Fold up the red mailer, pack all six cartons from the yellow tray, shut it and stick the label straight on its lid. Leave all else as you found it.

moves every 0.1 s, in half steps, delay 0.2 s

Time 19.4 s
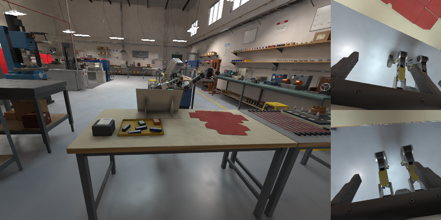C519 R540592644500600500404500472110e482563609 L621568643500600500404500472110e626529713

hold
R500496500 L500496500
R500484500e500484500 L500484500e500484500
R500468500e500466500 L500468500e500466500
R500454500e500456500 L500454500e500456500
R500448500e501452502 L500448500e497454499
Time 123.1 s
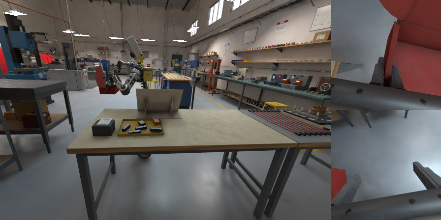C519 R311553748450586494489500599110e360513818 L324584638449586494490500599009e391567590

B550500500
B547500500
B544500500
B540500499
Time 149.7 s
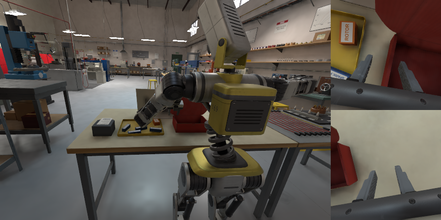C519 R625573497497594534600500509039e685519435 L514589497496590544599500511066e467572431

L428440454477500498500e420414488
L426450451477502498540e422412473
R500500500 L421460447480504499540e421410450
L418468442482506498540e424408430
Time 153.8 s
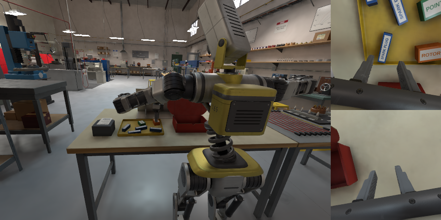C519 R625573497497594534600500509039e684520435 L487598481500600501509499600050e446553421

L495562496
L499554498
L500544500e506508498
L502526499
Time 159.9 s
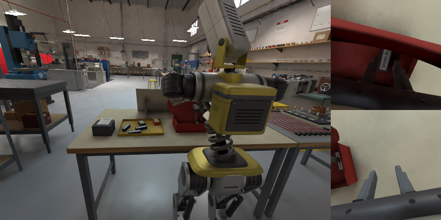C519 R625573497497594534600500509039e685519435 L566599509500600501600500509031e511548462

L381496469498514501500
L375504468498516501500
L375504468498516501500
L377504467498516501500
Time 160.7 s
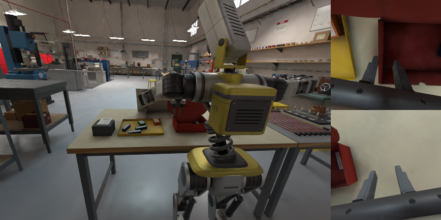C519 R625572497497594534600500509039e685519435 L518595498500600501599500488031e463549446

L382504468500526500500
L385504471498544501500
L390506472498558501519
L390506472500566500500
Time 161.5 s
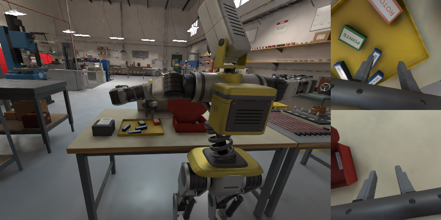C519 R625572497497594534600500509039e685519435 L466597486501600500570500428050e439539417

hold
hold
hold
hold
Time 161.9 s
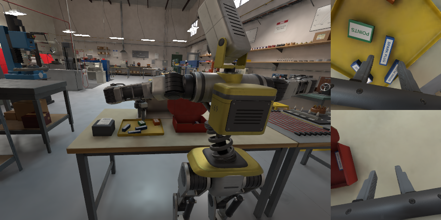C519 R625573497497594534600500509039e684519435 L459598484500600501556500417050e438538415

L501534497500502500500
L499566496
L498572494498502501500e505514504
L498562497500502500500
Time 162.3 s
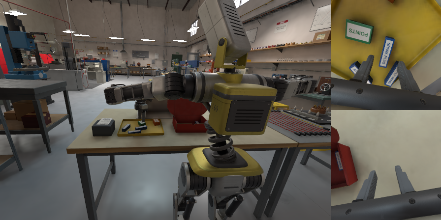C519 R625573497497594534600500509039e684519435 L458605483500600500555500417050e438540414

L500552500
L501546497
L500526500
hold
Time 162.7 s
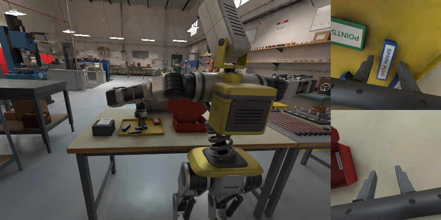C519 R625573497497594534600500509039e684519435 L458617483500600500554500416050e440543415

L500500500
L500500500500500500466
hold
hold
hold
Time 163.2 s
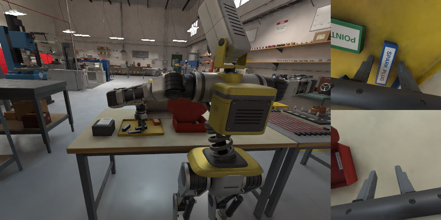C519 R625573497497594534600500509039e684519435 L458618483500600500554500416035e440544416

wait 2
L500498500500500500490
hold
L500494500
L503462501
L506426501500496500500
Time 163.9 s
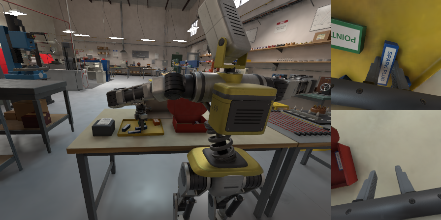C519 R625573497497594534600500509039e684519435 L458618483500600500554500416023e440544416

L514412503500488500500
L521420506500480500500
L515454504498486501500
L507486503
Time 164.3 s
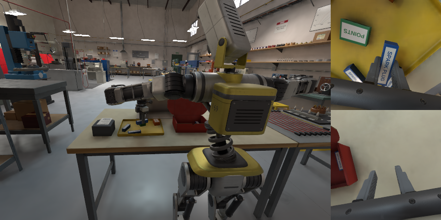C519 R625573497497594534600500509039e684519435 L461599484500600501562501422023e438539415

L503500501499500498500
L500500500
hold
L507500503500494500500
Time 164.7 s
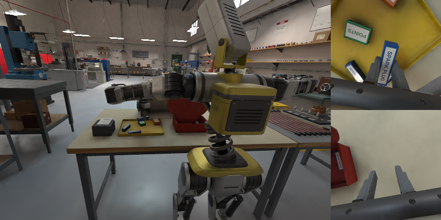C519 R625573497497594534600500509039e684519435 L462599484500600500563500422023e438539416

L544496512500472500500
L583490524500448500500
L603488528500436500500
L605490528500436500500
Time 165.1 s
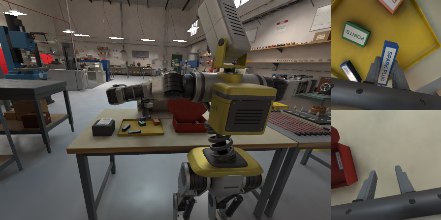C519 R625572497497594534600500509039e684519435 L471598486500600500578500437023e441541421

L605492528500440500500e544520566
L607494530500446500500
L610496532500462500500
L615496531500478500500
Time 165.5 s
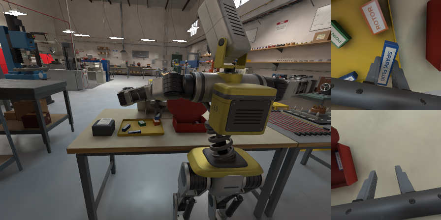C519 R625573497497594534600500509039e684519435 L495596492500600500597500478023e451547435

L617496530500484500500
L618498532502484499500
L618500532502484499500
L618498532502486499500
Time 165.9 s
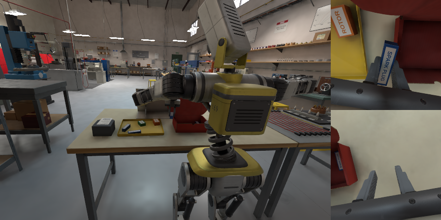C519 R625572497497594534600500509039e684519435 L524595500500600500600500494023e469551450

L618498532500486500500e602492548
L615502531500486500500e604486541
L607518530502486499500
L594542526502486499500
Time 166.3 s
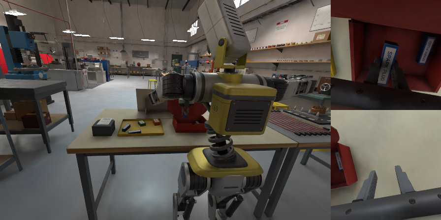C519 R625573497497594534600500509039e684519436 L547595506500600499600500504023e492549460

L557576517
L521600506
L500586500
L497556499
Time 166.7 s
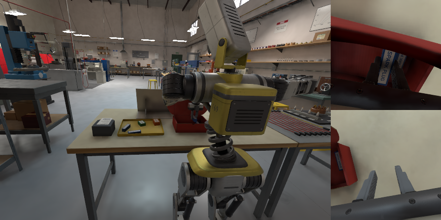C519 R625573497497594534600500509039e684519435 L561610509500600500599500511023e508553460

L498528501
hold
hold
hold
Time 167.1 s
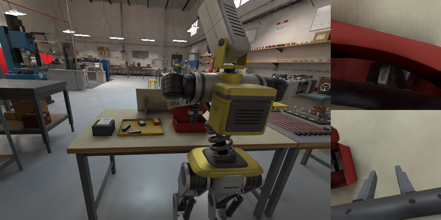C519 R625573497497594534600500509039e684519435 L561618509500600500599500510023e510556459

L497500499500500500514
L500500500500500500508
L500500500
hold
hold
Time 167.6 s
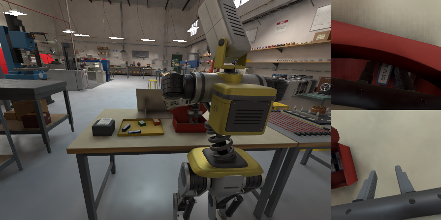C519 R625573497497594534600500509039e684519435 L560618509500600500599500510037e509556459

L500500500500500500504
hold
hold
L500474500
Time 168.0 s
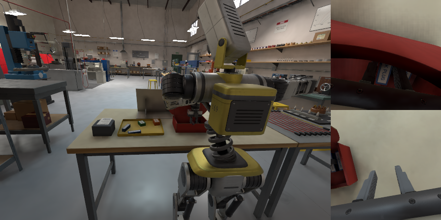C519 R625573497497594534600500509039e684519435 L560618509500600500599500510031e509556459

L500426500
L488398496e466460518
L469400487500504500500
L440430475498508501500
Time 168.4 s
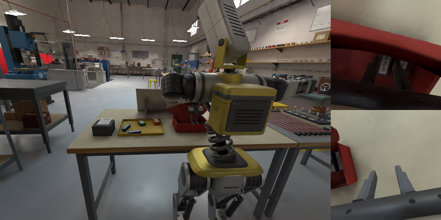C519 R625572497497594534600500509039e684519435 L559602508500600501600500510031e505551461

L411470464498514501500
L393496456498516501500
L390502454499516498500
L391504452497518499500
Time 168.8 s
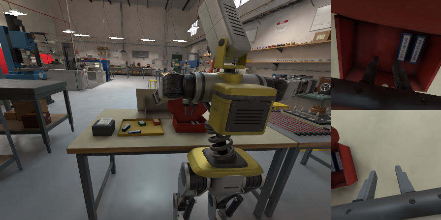C519 R625573497497594534600500509039e685519435 L539595501500600501600500500031e486551458

L392504454498518501500e400494444
L391504452498516501500
L390504454498516501500
L391502455498518501500
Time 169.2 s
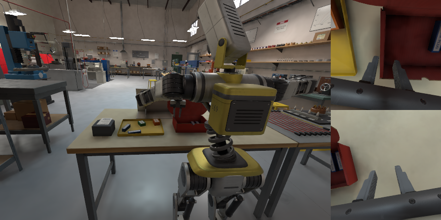C519 R625573497497594534600500509039e685519435 L515595491500600501599500487031e463550446

L392502454498518501500
L392504454500526500500
L396504456499544498500
L397504458498558501519
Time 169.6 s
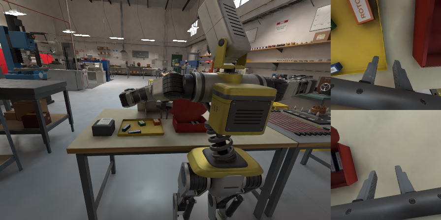C519 R625573497497594534600500509039e685519435 L494596482500600501596500472031e446546428

L399504457498562501500
L399504457500564500500
L398504460500564500500
L397506458500564500500
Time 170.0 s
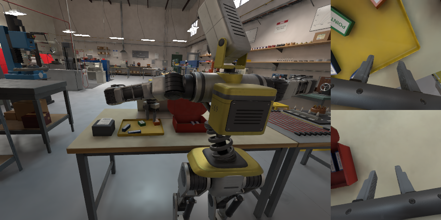C519 R625573497497594534600500509039e685519435 L471597473500600500574500432050e436537410

L399506457500564500500
L423502467501550502500
L464500486
L493500497498506501500
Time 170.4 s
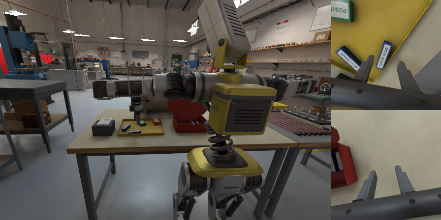C519 R625572497497594534600500509039e685519435 L449597465500600501536501407050e433528396

hold
L500500500
hold
L501522502
L502560503
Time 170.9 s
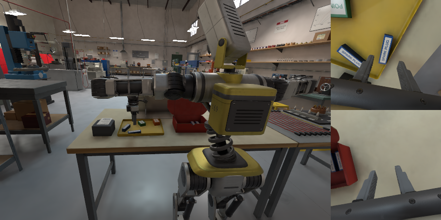C519 R625573497497594534600500509039e684519435 L449598465500600500535500406050e433527396

L503578501
L503570501
L501548502
L500520500
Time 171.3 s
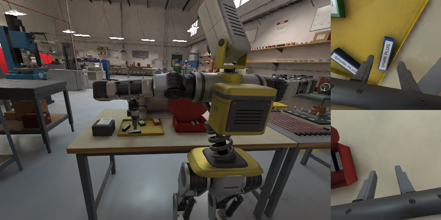C519 R625573497497594534600500509039e684519435 L450610465500600499535499406050e434533399

L500504500
hold
L500500500500500500466
hold
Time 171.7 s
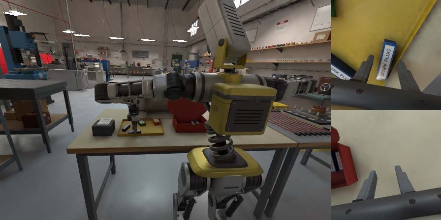C519 R625572497497594534600500509039e684519435 L450614465500600500535500406050e434534400

hold
hold
hold
hold
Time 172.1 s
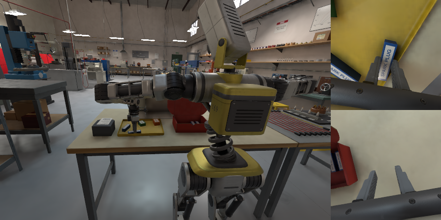C519 R625573497497594534600500509039e684519435 L450614465500600500535500406023e434534400

L500500500500498500490
hold
L502478499
L503442501
L508418504500490500500
L518412509500478500500
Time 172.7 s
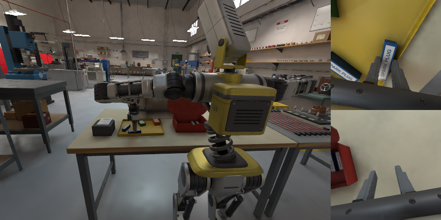C519 R625572497497594534600500509039e684519435 L450606465500600500537500407023e433531398

L520434508500478500500
L509470503
hold
hold
